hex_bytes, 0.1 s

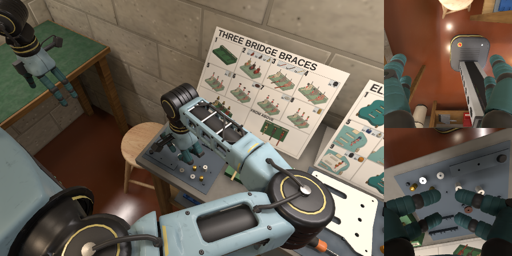R -15 619 359, 1 100 -1, -67 1 74, 15, tips 19 -16 109, 19 16 109, -19 16 109, -19 -16 109. L -392 506 500, 0 100 0, 86 0 -52, 112, tips 19 66 131, 19 -66 131, -19 -66 131, -19 66 131. Base. Camera 1553, 2 81 59, 100 -2 0

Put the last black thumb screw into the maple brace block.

887908850806804752DAD800800800800800800800800800800800800800800800800800800000800800800800800800800800800800800800800800800
